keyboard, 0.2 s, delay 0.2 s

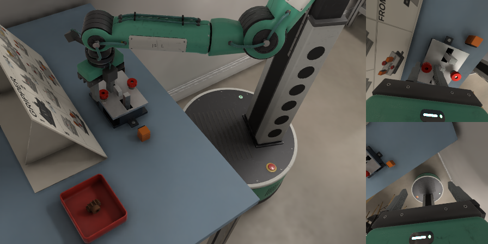R -63 671 1048, 0 100 0, -25 0 97, 110. L -118 812 708, 1 100 0, 69 -1 72, 36. Base. Camera 889, 9 79 61, 99 -12 0

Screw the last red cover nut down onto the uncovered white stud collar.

L> q3 x36
